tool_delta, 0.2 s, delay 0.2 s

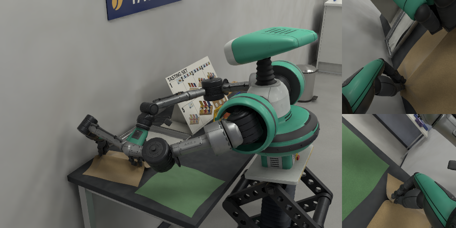R -152 808 1286, -4 100 3, -50 0 -86, 0, tips 13 41 126, 26 46 124, 5 52 127, -10 43 56, -22 42 51. L -314 809 1375, -26 95 17, -51 2 -86, 0, tips 16 -41 125, 26 -48 125, 7 -46 125, -10 -43 56, -22 -41 51. Base. Camera 1676, -1 42 91, 100 3 0

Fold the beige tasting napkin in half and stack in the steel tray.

R499498462500499500500t504528489i495490496m500486492r500500500l500500500 L489493463499500501500t501484494i496507497m498505497r500500500l500500500 B500500500
